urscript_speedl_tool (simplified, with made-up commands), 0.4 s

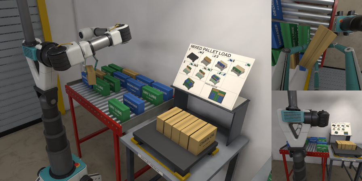R -365 625 1551, -4 99 14, -95 0 -31, 76, tips 0 -41 203, 40 22 200, -40 22 200. Base. Camera 1674, 0 46 89, 100 0 0

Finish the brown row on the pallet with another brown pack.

speedl(in_tool([0.198, -0.132, -0.026, 0.05, 0.03, 0.43]), a=5)
rq_move(166)
set_thumb([0.000, 0.000, 0.000])
set_index([0.000, 0.000, 0.000])
set_middle([0.000, 0.000, 0.000])
set_base([0.000, 0.000, 0.000])
